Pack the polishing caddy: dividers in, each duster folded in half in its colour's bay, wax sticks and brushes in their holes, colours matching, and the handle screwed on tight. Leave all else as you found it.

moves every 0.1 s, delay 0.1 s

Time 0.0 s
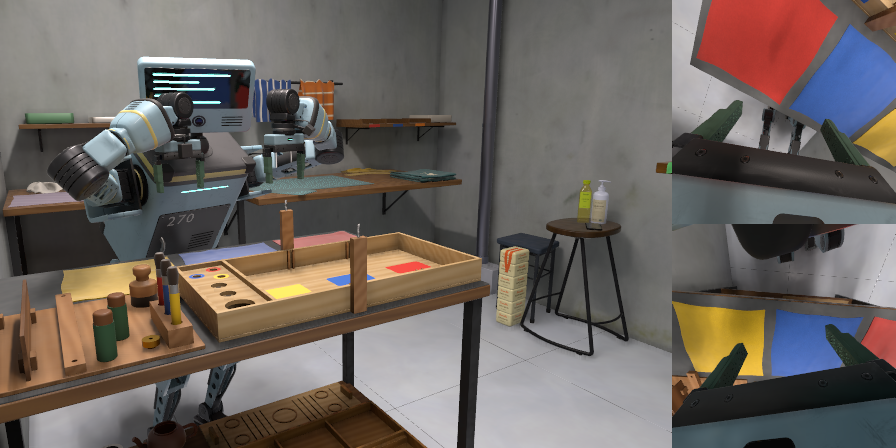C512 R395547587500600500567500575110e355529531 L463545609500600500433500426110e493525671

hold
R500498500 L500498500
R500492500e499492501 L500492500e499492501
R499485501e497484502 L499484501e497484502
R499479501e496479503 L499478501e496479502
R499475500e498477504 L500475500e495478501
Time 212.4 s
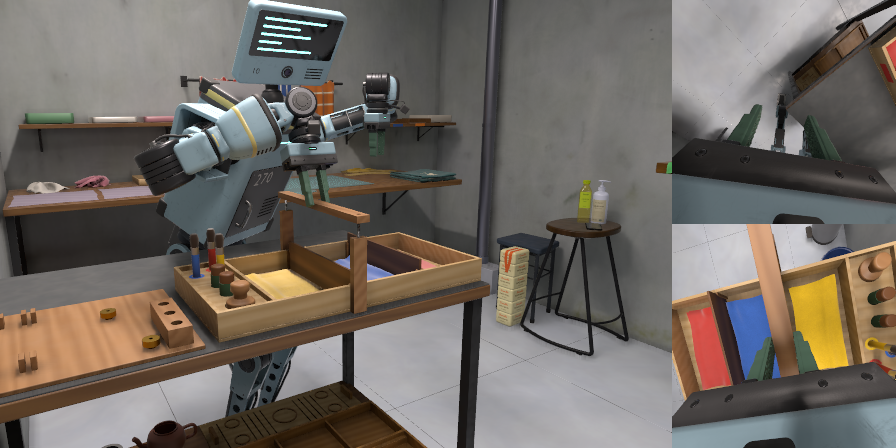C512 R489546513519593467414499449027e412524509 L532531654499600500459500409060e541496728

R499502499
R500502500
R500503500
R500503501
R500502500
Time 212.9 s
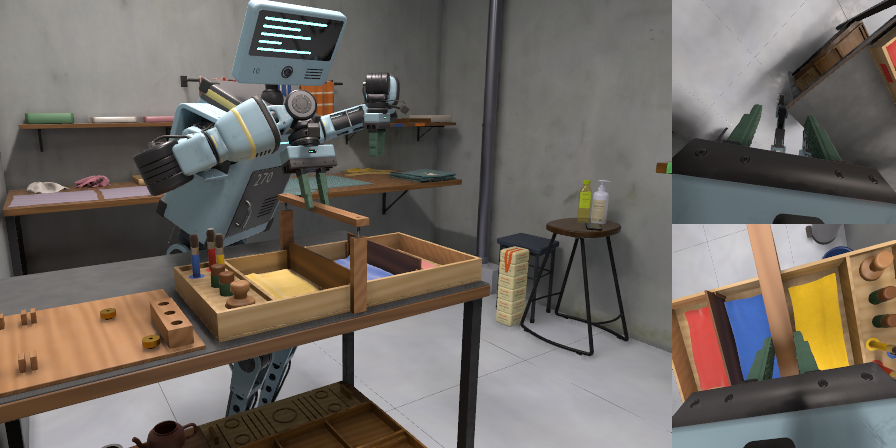C512 R489547513519593467414499449027e411524509 L532531654499600500459500409060e541496728

R501502500
hold
hold
hold
R500502500
R500504500
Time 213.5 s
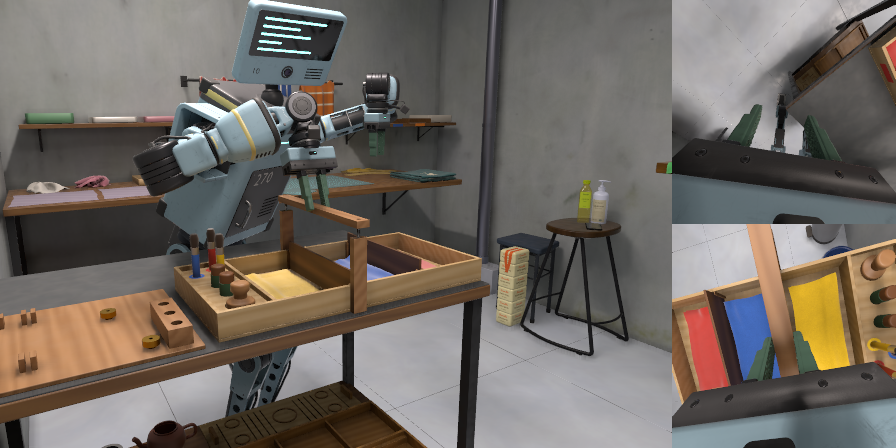C512 R489548513519593467414499449027e411525509 L532531654499600500459500409060e541496728

R500505500
R500506500
R499507500
R499507499
R500506499
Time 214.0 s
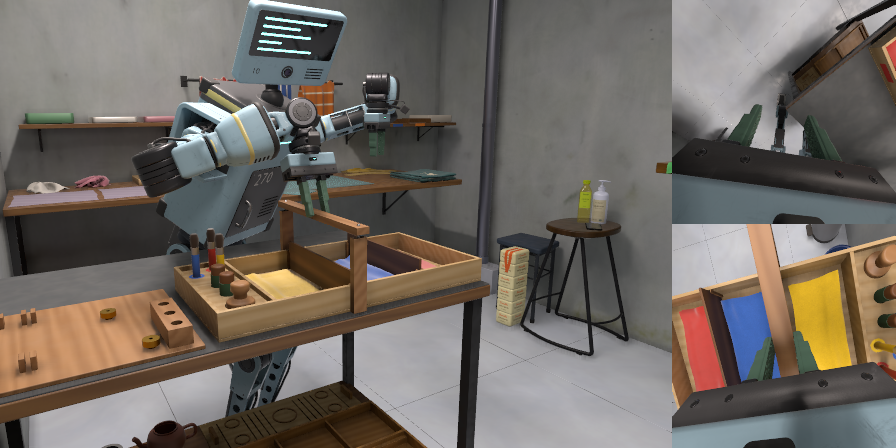C512 R489551513519593467414499449027e410525509 L532531654499600500459500409060e541496728

R500505500
hold
hold
R500500500500500500517
hold
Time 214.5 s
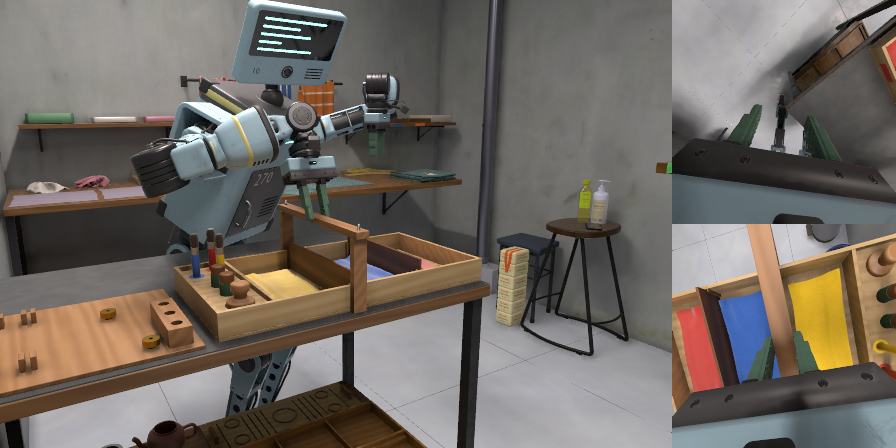C512 R489553513519593467414499449029e409526509 L532531654499600500459500409060e541496728

hold
hold
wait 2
R500490500501499500500
R499479500501498501500
R491474497501493504500
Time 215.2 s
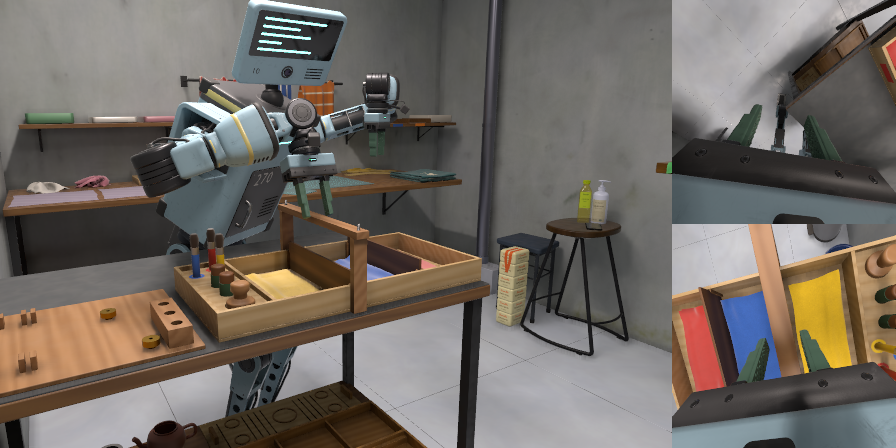C512 R489550513519593468414500448044e409525509 L532531654499600500459500409060e541496728

R483476494502489506500
R475486490501486506500
R471497487500484506500
R470501486500483506500
R471501486500483506500
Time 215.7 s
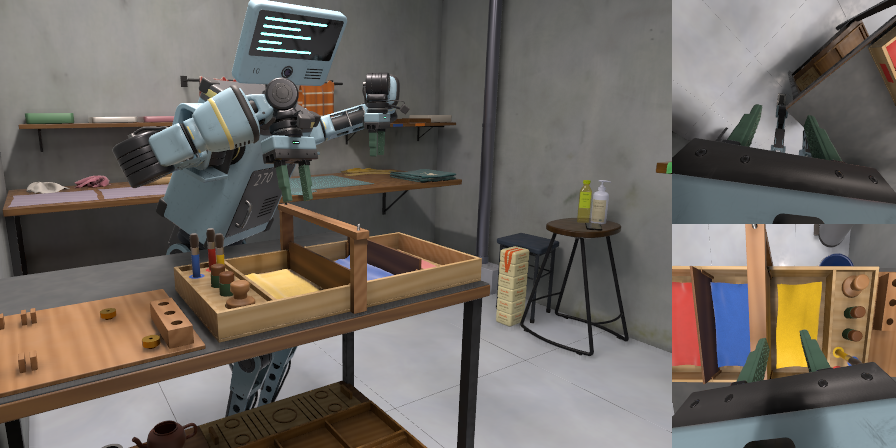C512 R478542508516595474430492429044e401520509 L531531654499600500459500409060e541496728

R471500487500483506500
R470500487500483506500
R469501486500483506500e468489512
R469501486500482506500e470491513
R470501486500482505500
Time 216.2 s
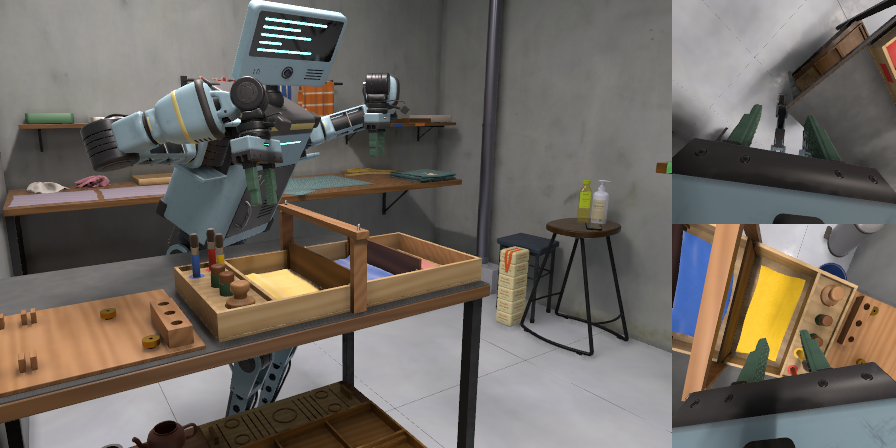C512 R461543500513597478458485410044e382513515 L532532654499600500459500409060e541497728

R471501486500483505500
R471502487501483505500
R472501487501482505500
R471501487501482505500
R470501487501483504500
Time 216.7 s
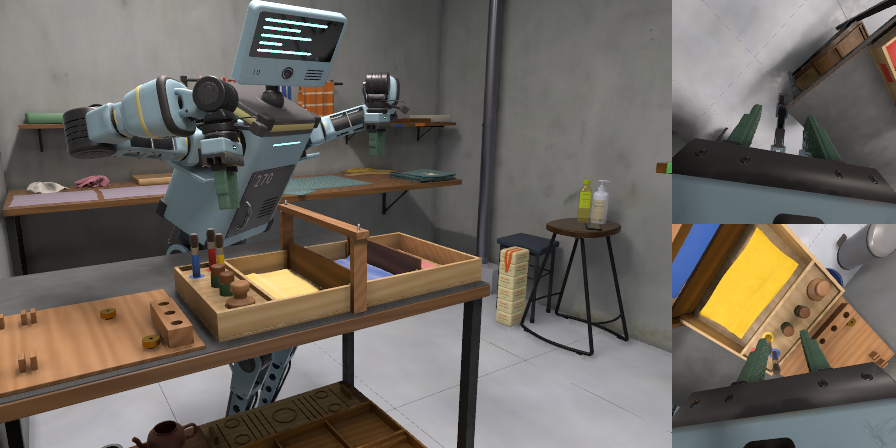C512 R445543493510598483492484402044e368508522 L532531654499600500459500409060e541497728

R470501487501483504500
R469501487500482504500e485498512
R470501487501482504500
R471501487501482504500
R471502487501482504500
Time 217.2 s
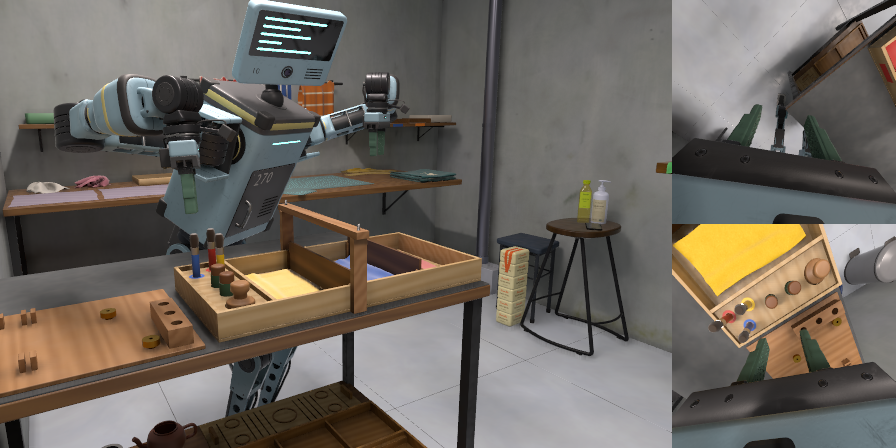C512 R429544485508599488526486404044e359505529 L532531654500600500459500409060e541496728

R470501487501483504500
R470502487501483504500
R470502486502482503500
R471502487502482503500e495503505
R472503488501482503500
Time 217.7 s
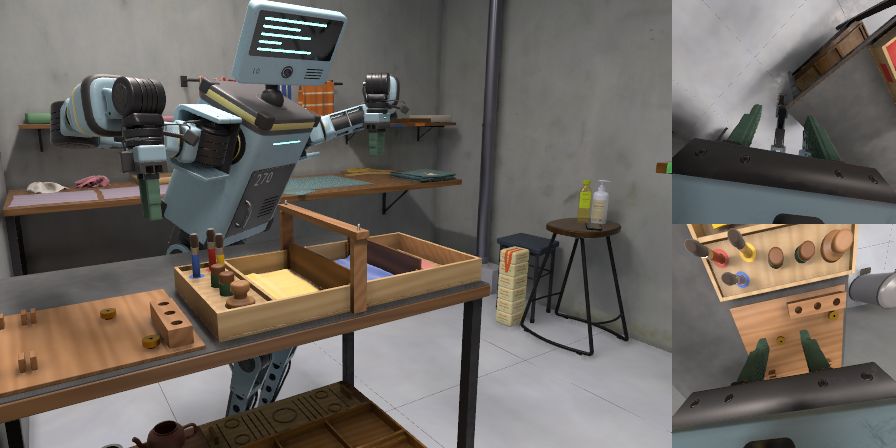C512 R412545478505600493557492418044e355503534 L532531654499600500459500409060e541496728

R474507488501482503500
R476512490502482502500
R479518492502482502500
R481523493501482502500
R486531494501482502500
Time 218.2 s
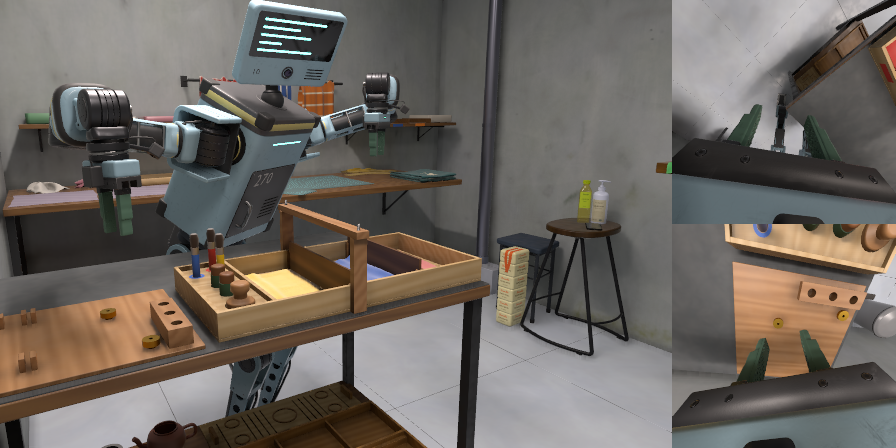C512 R399552472503600497582496442044e353505536 L532531654500600500459500409060e541496728

R490537496501482501500e498509500
R492543498500482501500e499511499
R493547498500483501500e500509499
R494548499501484501500e502508496
R495545499501486500500e504508494
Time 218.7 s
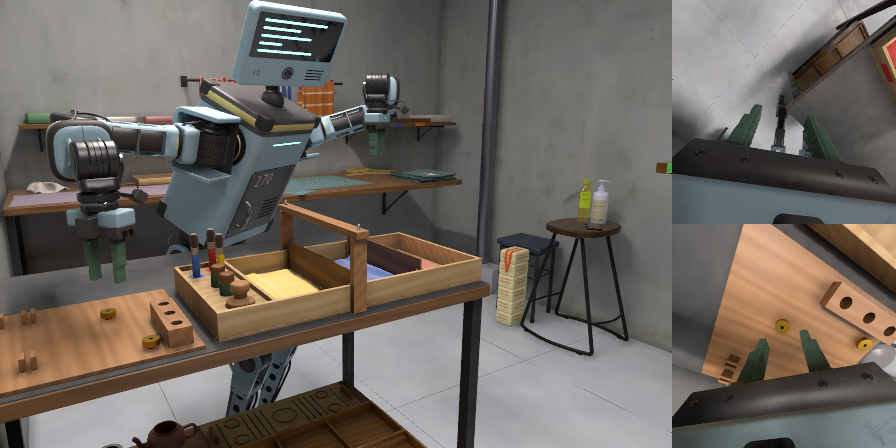C512 R394575471501600500596499473044e352509536 L532531654499600500459500409060e541497728

R497538499500492500500e504506495
R500527500e504505496
R500513500
R500504501500500500500
hold
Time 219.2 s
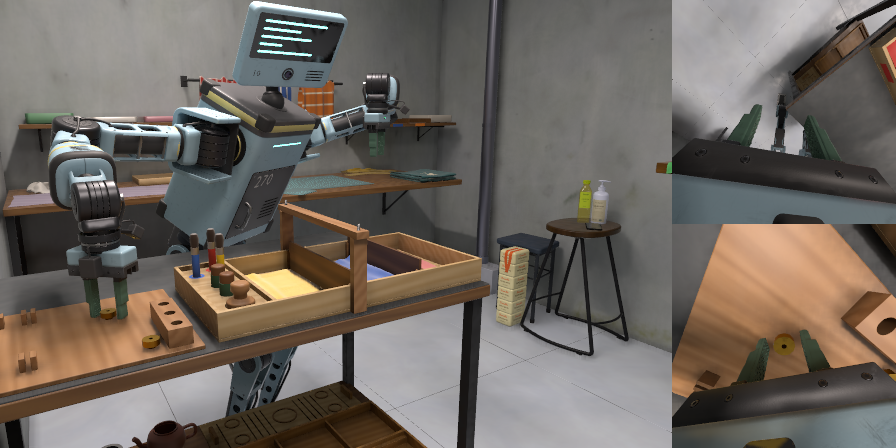C512 R393590470501600500598499483044e354512533 L532531654499600500459500409060e541497728

hold
R500500499500500500490
R500501498
hold
hold
hold
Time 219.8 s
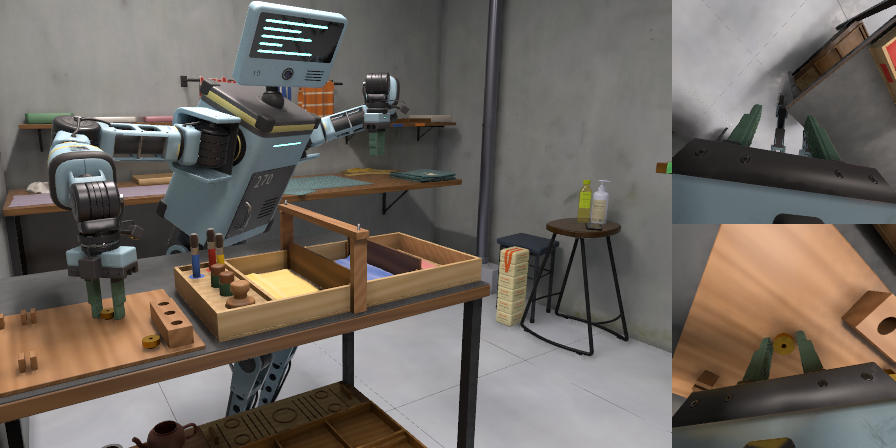C512 R393590470501600500599499483034e355512533 L532531654499600500459500409060e541497728

hold
hold
R500500500500500500496
hold
R500500500500500500496
hold
R500500500500500500496
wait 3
R500490500500498500500
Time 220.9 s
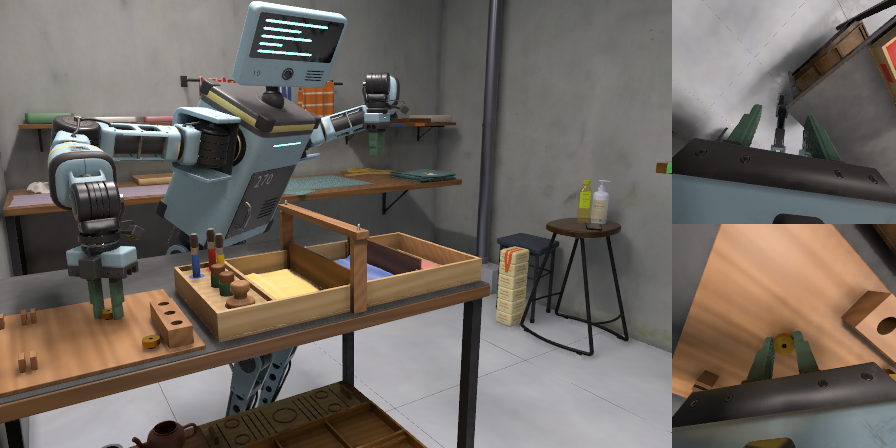C512 R393590470501600500599499483027e355512533 L532531654499600500459500409060e541497728

R500478500500495500500
R500465501500492500500
R499455502500490500500e494495507
R500452501500489500500e496496505
R502453501500489500500e499494502
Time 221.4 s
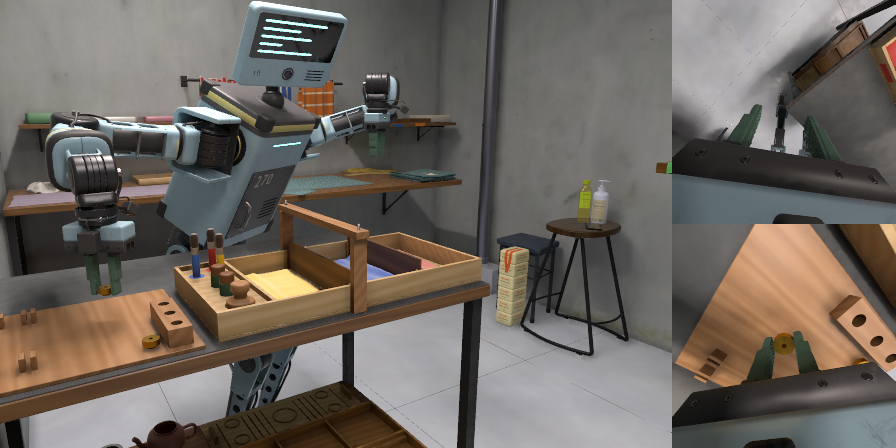C512 R393575470501600500600499494027e353509535 L532531654500600500459500409060e541497728

R506454505500487501500e500493501
R510456511500484500500e499494501
R514465516500483500500e499495501
R519474520500482500500e500497501
R524483523501482500500e501499500
